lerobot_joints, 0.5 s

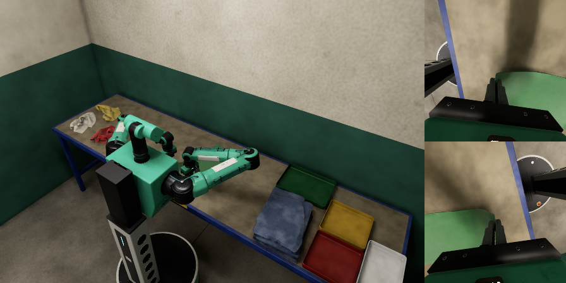R joints 95 28 -104 136 85 -78 28, 340 -66 113, -1 1 -100, -98 18 1, 4. L joints 77 44 -85 136 80 -94 -9, 377 145 112, 0 1 -100, 98 -18 0, 3. Torso joints 608. Base. Camera -646 -925 1470, 64 45 -63, 57 -82 0
{"right_j1.pos": 95.2, "right_j2.pos": 27.6, "right_j3.pos": -103.7, "right_j4.pos": 135.9, "right_j5.pos": 85.1, "right_j6.pos": -78.4, "right_j7.pos": 28.4, "right_grip.pos": 4, "left_j1.pos": 76.5, "left_j2.pos": 43.9, "left_j3.pos": -84.8, "left_j4.pos": 136.2, "left_j5.pos": 80.1, "left_j6.pos": -94.4, "left_j7.pos": -8.8, "left_grip.pos": 3, "t1.pos": 607.7, "forward.pos": 0.0, "left.pos": 0.0, "turn_left.pos": 0.0}

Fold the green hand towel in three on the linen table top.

{"right_j1.pos": 94.2, "right_j2.pos": 26.5, "right_j3.pos": -104.5, "right_j4.pos": 142.1, "right_j5.pos": 82.2, "right_j6.pos": -78.9, "right_j7.pos": 32.5, "right_grip.pos": 6, "left_j1.pos": 74.4, "left_j2.pos": 42.2, "left_j3.pos": -85.8, "left_j4.pos": 143.7, "left_j5.pos": 78.3, "left_j6.pos": -95.6, "left_j7.pos": 3.4, "left_grip.pos": 0, "t1.pos": 607.7, "forward.pos": 0.1, "left.pos": 0.0, "turn_left.pos": 0.0}
